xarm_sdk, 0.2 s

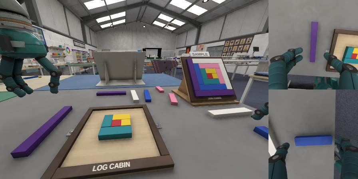R 411 -362 45, 0 1 -100, -99 -16 0, 126, tips 0 -75 145, 12 74 147, -12 74 147. L 415 317 132, 1 0 -100, 26 -96 0, 57, tips 0 38 145, 12 -36 147, -12 -37 147. Base. Camera 201 11 218, 94 11 -33, 11 -99 0
right.set_servo_cartesian([411.1, -362.4, 45.4, -179.8, 0.3, -80.8])
right.set_gripper_position(850)
right.move_thumb(0.0, -74.9, 145.2)
right.move_index(11.5, 73.9, 146.6)
right.move_middle(-11.5, 74.1, 146.7)
left.set_servo_cartesian([415.3, 317.1, 131.5, 179.7, -0.2, 15.3])
left.set_gripper_position(386)
left.move_thumb(0.0, 37.8, 145.4)
left.move_index(11.5, -36.3, 146.6)
left.move_middle(-11.5, -36.9, 146.6)
base.move(0.0, 0.0, 0.0)

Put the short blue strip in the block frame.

right.set_servo_cartesian([410.2, -362.5, 40.4, -179.8, 0.3, -80.8])
right.move_thumb(0.0, -74.3, 145.2)
right.move_index(11.5, 73.3, 146.7)
right.move_middle(-11.5, 73.5, 146.8)
left.set_servo_cartesian([415.3, 317.0, 131.4, 179.7, -0.2, 15.3])
left.set_gripper_position(390)
left.move_thumb(0.0, 37.6, 145.6)
left.move_index(11.5, -36.7, 146.7)
left.move_middle(-11.5, -37.3, 146.7)
